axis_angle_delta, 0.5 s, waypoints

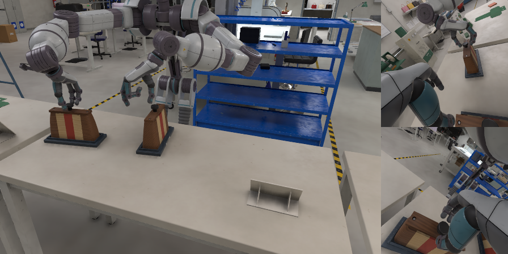R 765 -145 183, 0 0 -100, -100 -9 0, 46, tips 22 25 153, 34 92 154, 9 91 155. L 744 197 235, 0 0 -100, -66 76 0, 46, tips 21 -13 152, 22 -103 153, 9 -54 92. Base. Camera 1639 748 627, -84 -31 -44, -35 94 1

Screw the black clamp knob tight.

right position: 0.1 0.0 0.0; rotation: -0.01 0.00 -1.00 21.5; gripper: 2.9; thumb: 0.0 0.2 0.0; index: 0.0 -1.3 0.0; middle: 0.0 -1.1 0.0
left position: 0.0 0.0 0.0; gripper: 4.6; thumb: 0.0 0.0 0.0; middle: 0.0 0.0 0.0
base: 0.0 0.0 0.0
